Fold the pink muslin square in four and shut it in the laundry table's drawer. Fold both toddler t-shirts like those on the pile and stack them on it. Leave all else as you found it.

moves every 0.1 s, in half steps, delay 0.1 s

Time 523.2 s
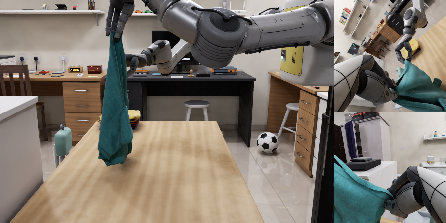C515 R454549551475568431406467502000t518546633i525560635m507560634r489556632e545509654 L463511502472596496530505405000t517458635i525445636m506448636r489449632e530512431

R489464514510504503500t500509496 L482500494506494502500t502483494
R489462514512504504500t500509496 L482502494506494502500t502483494
R490462513512504504500t500509497 L482500494506494502500t502483494
R490460513512504504500t500509497 L482498494508492503500t502483494
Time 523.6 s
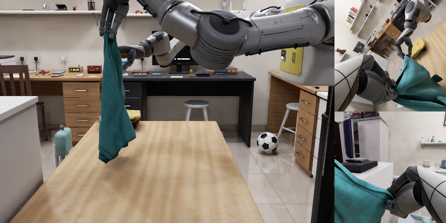C515 R451543555471572437407464502000t518546632i525560635m507560634r489556632e544499654 L458511501471596499534510406000t517458635i525445636m506448636r489449632e531513431

R487460513513504503500t500509497e494442488 L481496492508492503500t502483494
R487462510512506501500t500509497e494440485 L479498494508492503500t502483494
R487462510512506504500t500509497 L479498494506492502500t502483494
R487462510512504504500t500509496 L479498494506490502500t502483494
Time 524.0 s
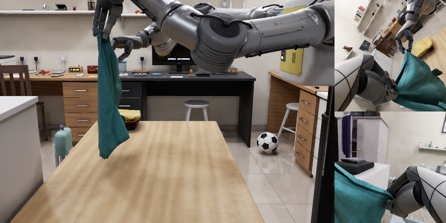C515 R448535557468576444407462502000t518547633i525560635m507560634r489556632e543488652 L453511500469595503539515409000t517458635i525445636m506448636r489449632e531514431

R485462509512504504500t500509496 L478496496506490505500t502483494
R485464509512506504500t500509496 L478498496506492505500t502483494
R485468506513506503500t500509497 L478498496508492503500t502483494
R484468505512506501500t500509497 L478498496508490503500t502483494
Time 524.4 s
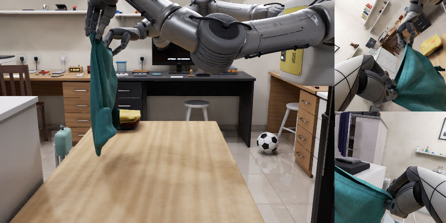C515 R444527560463580452409459502000t518546632i525560635m507560634r489556632e543479650 L448511499467594505544520413000t517458635i525445636m506448636r489449632e530515432

R484470505510506503500t500509497 L478498496508490503500t502483494
R484472508509506505500t500509497e493470477 L480498497506490505500t502483494
R482472506509504505500t500509496 L480498500506490505500t502483494
R482472504510504503500t500509496 L480498500506490505500t502483494
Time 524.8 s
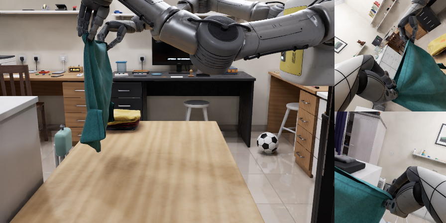C515 R440522561460582460410457502000t518547633i525560635m507560634r489556632e542471646 L443511498465593508550526417000t517458635i525445636m506448636r489449632e530516433

R479476504512506504500t500509497 L478498498506490505500t502483494
R479476504512506504500t500509497 L477498497506488505500t502483494
R476478504510506503500t500509497 L476498499509488505500t502483494
R475478503509506505500t500509496 L476498502508488506500t502483494
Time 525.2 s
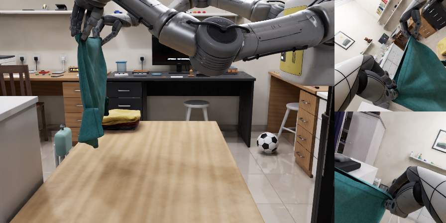C515 R435517563457584468411455502000t518547633i525560635m507560634r489556632e541466641 L437511498462592509555531423000t517458635i525445636m506448636r489449632e530517434

R476480502509506505500t500509496 L477498500506488505500t502483494
R478480503510506503500t500509497 L479500501506488505500t502483494
R479482501509504505500t500509497 L480498500506490505500t502483494
R482486501508504503500t500509497 L481498498505490506500t502483494
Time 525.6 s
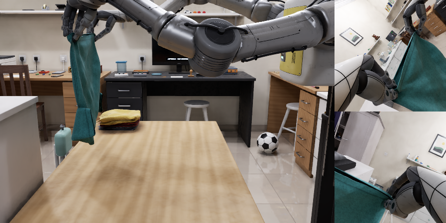C515 R429513563454585475412453502000t518547632i525560635m507560634r489556632e539462636 L432511498458590511561537430000t517458635i525445636m506448636r489449632e529517435

R486488502506504502500t500509497 L486496499505492504500t502483494
R490488503506504502500t500508497e492492478 L491498498503494502500t502483494
R496492502t500509496e492498484 L497496500t502483494
R500496500t500509496e493504489 Lt502483494
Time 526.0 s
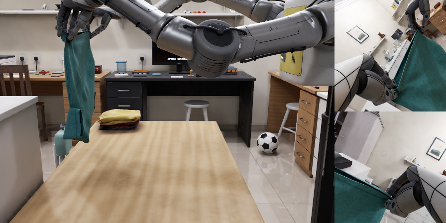C515 R425510564452585481413451502000t518547633i525560635m507560634r489556632e538460632 L428511498455589511564541435000t517458635i525445636m506448636r489449632e529518436

Rt500509497e495506494 Lt502483494
Rt500509497 L503498500t502483494
Rt500509497 L503498500t502483494
Rt500509497 Lt502483494
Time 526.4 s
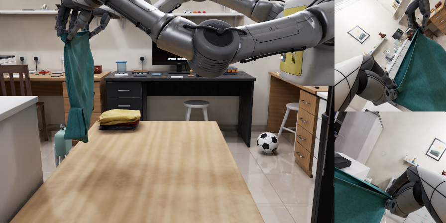C515 R425510564451585481413451502000t518547633i525560635m507560634r489556632e538460631 L427511498455589511564541435000t517458635i525445636m506448636r489449632e529518437

Rt500509497 Lt502483494
Rt500508496 Lt502483494
Rt500509496i498491497 Lt502483494
Rt500509497 Lt502483494
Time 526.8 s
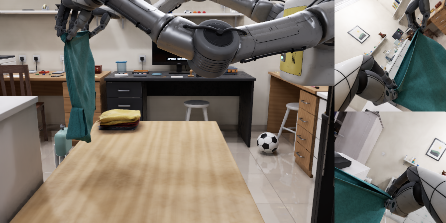C515 R425510564451585481413451502000t518547633i525561635m507560634r489556632e538460631 L427511498455589511564541435000t517458635i525445636m506448636r489449632e529518437

Rt500509497 Lt502483494
Rt500509497 Lt502483494
Rt500509497i499491497 Lt502483494
Rt500509497 Lt502483494
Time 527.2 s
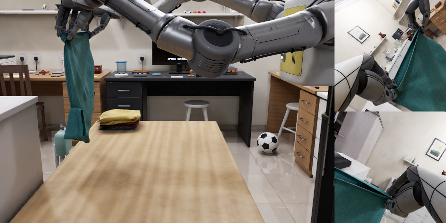C515 R425510564451585481413451502000t518547633i524560636m507560634r489556632e538460631 L427511498455589511564541435000t517458635i525445636m506448636r489449632e529518437

Rt500509497r500499500 Lt502483494
Rt500509496m500497499 Lt502483494
Rt500510496 Lt502483494
Rt500510496 Lt502483494
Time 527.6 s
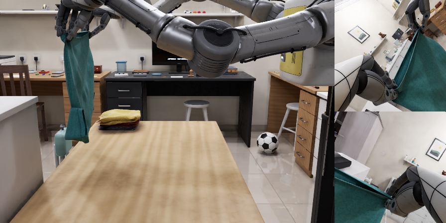C515 R425510564451585481413451502000t518547633i525560636m507560634r489555632e538460631 L427511498455589511564541435000t517458635i525445636m506448636r489449632e529518437

R504502501t500510496 L504502501t502483494
R506514502t500510496 L507512501500498500500t502483494
R506528502499498502500t500510496 L508524499t502483494
R509540502t500510496 L510532500499498502500t502483494
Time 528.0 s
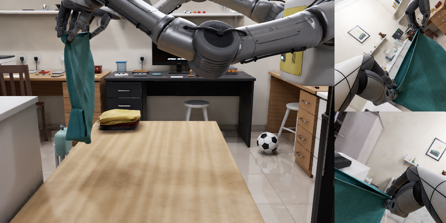C515 R425512564451585481413451502000t518547633i525560636m507560634r489555632e538461632 L428513498455589511564541435000t517458635i525445636m506448636r489449632e529519436

R512544501t500510496e489534507 L512538501t502483494
R514546501497498500500t500510496e491532505 L514540501t502483494
R518544499t500510496e491536508 L518536499t502483494
R526540500t500510496e495536514 L526536500499500502500t502483494
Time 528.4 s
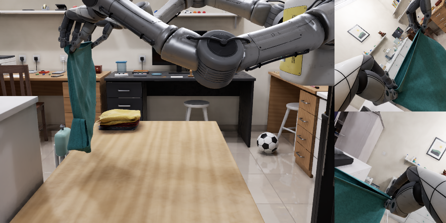C515 R427521564451585480413450501000t518547633i525560636m507560634r489555632e536467634 L430521498454588510564541435000t517458635i525445636m506448636r489449632e532524434

R533536500499498502500t500510496e497530513 L536536500t502483494
R544532499t500510496 L546536500499498502500t502483494
R553530501t500510496 L552534502t502483494
R556530500498498499500t500510496 L554532502t502483494
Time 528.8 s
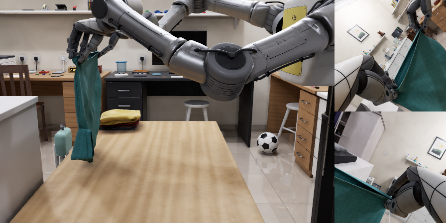C515 R433529564451584479414450501000t518547633i525560636m507560634r489555632e537472638 L436529498453588509564541436000t517458635i525445636m506448636r489449632e536531429

R554534502t500510496 L554532499t502483494e529550492
R550536501498498499500t500510496 L551534499t502483494e528568509
R546538500t500510496 L550536501498500499500t502483494e530576521
R546536500500498500500t500510496 L550536501t502483494e532578527
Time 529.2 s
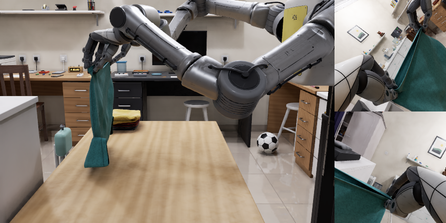C515 R444536564451584477414450501000t518547633i525560636m507560634r489555632e539477644 L447536498453588509564542436000t517458635i525445636m506448636r489449632e543542427

R548534500499496502500t500510496 L550534498499498502500t502483494e535576530
R551534499t500510496 L550536498t502483494e537568524
R550534498498498499500t500510496 L550534501t502483494e538564527
R550534498498498499500t501510496 L550534498498498499500t502483494e538556522
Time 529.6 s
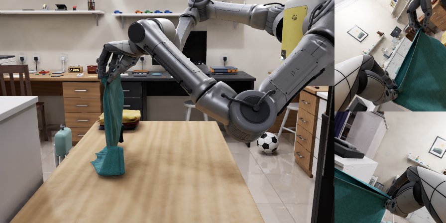C515 R454544564451584476414449499000t518547633i525560636m507560634r489555632e540482647 L457544498452587508565542436000t517458635i525445636m506448636r489449632e551558431

R548536500t501510496 L548536500t502483494e541550516
R548538500t500510496 L547536501497498500500t502483494e542552525
R547536498497498500500t500510496 L547536501t502483494e544550522
R548538500t500510496 L547538501t502483494e547548521
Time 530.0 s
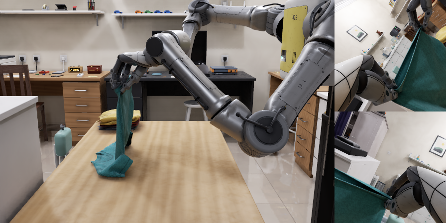C515 R464552563451584475414449499000t518547633i525560636m507560634r489555632e541487650 L467552498452587507565542437000t517458635i525445636m506448636r489449632e560570436

R548540500t501510496 L548540500t502483494e552550528
R550540498500498500500t501510496 L548540500t502483494e554544522
R550542498t501510496 L548542500499498502500t502483494e553536506
R548542500498498499500t501510496 L548542500t502483494e556530500
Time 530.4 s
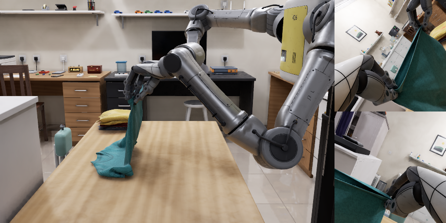C515 R474561563451583474414449499000t518546633i525560636m507560634r489555632e542494652 L477561498451587507565541437000t517458635i525445636m506448636r489449632e572580440

R548542500497498500500t501510496 L550542498t502483494e561538520
R548540500t501510496 L548540497t502483494e564538532
R550542498500498500500t501510496 L548542500497498500500t502483494e564532519
R548542500500498500500t501510496 L547542498t502483494
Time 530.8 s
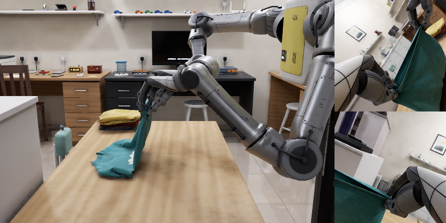C515 R484570563451583472414449498000t518546633i525560636m507560634r489555632e543502653 L487570497451587506565542437000t517458635i525445636m506448636r489449632e586588444

R548542500498498499500t501510496e504538501 L547544498t502483494
R546542500498498499500t501510496e504536501 L548542500t502483494
R546542500t501510496e506538499 L547540501t502483494e569522526
R546542500499498502500t501510496e506542499 L547542498500498500500t502483494e575524538
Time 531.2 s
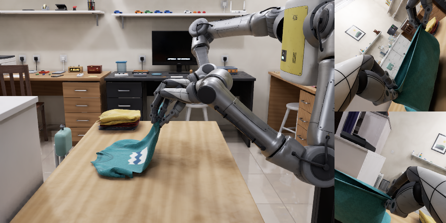C515 R494579563452583471414449497000t518546633i525560636m507560634r489555632e544510654 L497579497450587504566541437000t517458635i525445636m506448636r489449632e600593444

R548544500t501510496e507542498 L545542497499498502500t502483494e573516524
R547544501497498500500t501510496e508542499 L545540497t502483494e566508506
R543540500t501510496 L544540499t502483494e563502501
R541540499500498500500t501510496 L542540498t502483494e562500498
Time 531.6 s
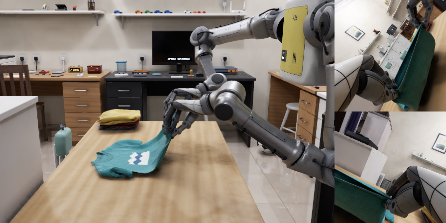C515 R504588563452582469414448497000t518546633i525560636m507560634r489555632e546519653 L507588497449586503566541437000t517458635i525445636m506448636r489449632e615596449

R541538499500498500500t501510496e523552506 L542540498499498502500t502483494e561498497
R540536501t501510496e533556513 L542538498t502483494
R540534501498498499500t501510496 L541534499t502483494
R537532498t501510496 L538532500t502483494
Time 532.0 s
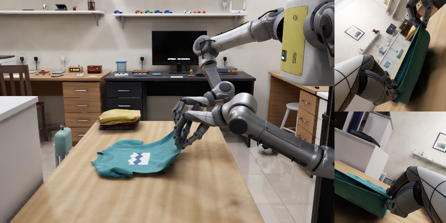C515 R512597563452582469414449496000t518546633i525560636m507560634r489555632e550530654 L515597497449586502566541438000t517458635i525445636m506448636r489449632e629596448

R535532497499498502500t501510496 L537534498t502483494
R535530497499498502500t501510496 L537532498499498502500t502483494
R537528498t501510496e511528496 L537530501t502483494
R536528500497498500500t501510496e509524495 L537528501t502483494
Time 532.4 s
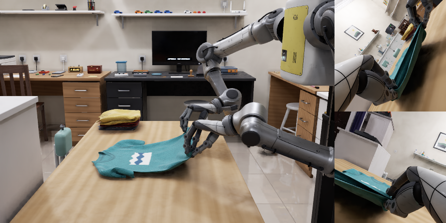C515 R520604563452581467415448496000t518546633i525560636m507560634r489555632e554537654 L523604497448586502567541438000t517458635i525445636m506448636r489449632e641594449

R534528499t501510496e514526498 L534528499t502483494
R533526500t501510496e528534507 L531526499t502483494e540492511
R530522501500498500500t501510496e534534511 L530522498500498500500t502483494e540496524
R526516500t501510496 L527518498497498500500t502483494e533494516
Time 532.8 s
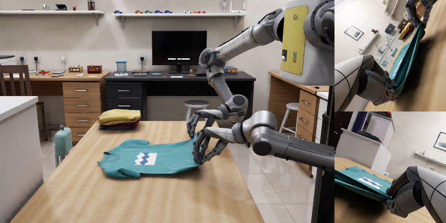C515 R527610563452581466415448495000t518546633i525560636m507559634r489555632e558544654 L530610497448585502567542438000t517458635i525445636m506448636r489449632e650592449

R524514498t501510496 L521514499t502483494
R520510498497498500500t501510496 L517512498t502483494
R516508499t501510496 L515508497500498500500t502483494
R513506500t501510496 L513504500t502483494
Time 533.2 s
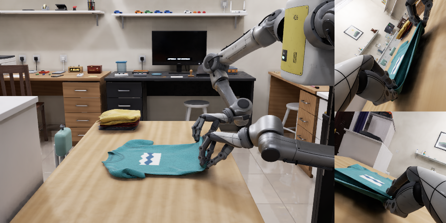C515 R532613563453581464415448495000t518546633i525560636m507559634r489555632e562548655 L535613497448585500567541438000t517458635i525445636m506448636r489449632e656590451

R510504500500498500500t501510496 L509502502t502483494
R507502501t501510496 L506500499499500502500t502483494
R503500500t501510496 Lt502483494
Rt501510496 Lt502483494
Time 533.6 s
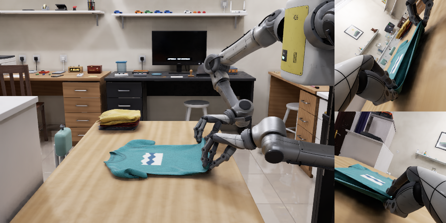C515 R533614563453580464415448494000t518546633i525560636m507559634r489555632e563549655 L536614497448585499567541438000t517458635i525445636m506448636r489449632e658590451

Rt501510496 Lt502483494
Rt501510496 Lt502483494
Rt501510496 Lt502483494
Rt501510496 L501500498t502483494
Rt501510496 Lt502483494
Rt501510496 Lt502483494
Rt501510496 Lt502483494
Rt501510496 Lt502483494
Rt501510496 Lt502483494
R503500500500500503500t501510496 L503502500500498503500t502483494
R503502500499500507500t501510496 L504504501498494506500t502483494e516500525
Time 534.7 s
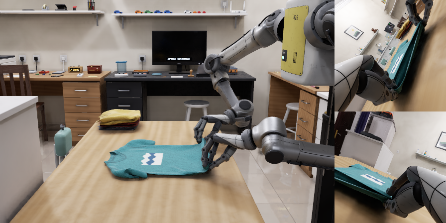C515 R533614563453580464415448494000t518546633i525560636m507559634r489555632e562549655 L536614496447585499567541438000t517458635i525445636m506448636r489449632e658590451

R503504500498500509500t501510496 L504508501494492511500t502483494e525500540
R504506501499500512500t501510496 L503508502493490512500t502483494e528496545
R506508499500500513500t501510496 L505510504493490512500t502483494e525494540
R507510498499500512500t501510496 L506512502493490512500t502483494e521494532
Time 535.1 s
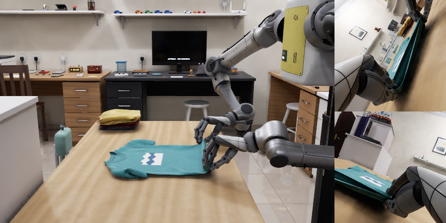C515 R534615563447577463419441494000t518546633i525560636m507559634r489555632e564551654 L537616497442581493568544441000t517458635i525445636m506448636r489449632e663589458

R506508499498500509500t501510496 L504510501494492511500t502483494e517496524
R503504500499500507500t501510496 L502504501497494508500t502483494
Rt501510496 L502502501t502483494
Rt501510496 L503500500499500502500t502483494
